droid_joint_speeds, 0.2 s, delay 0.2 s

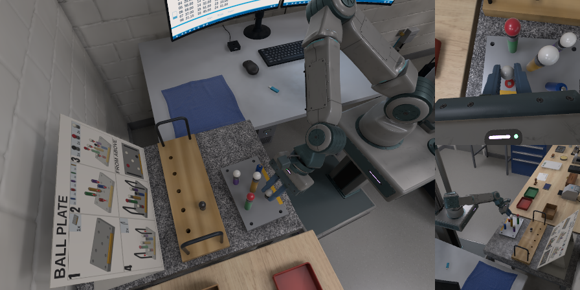R joints 55 56 84 127 79 -52 78, 569 58 996, 56 7 -83, 11 -99 0, 21. Torso joints 550. Camera 793 221 1643, -20 -49 -85, -92 40 -2

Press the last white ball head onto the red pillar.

[0.04, -0.01, 0.01, 0.10, -0.06, 0.00, 0.09, 1.00, 0.000]
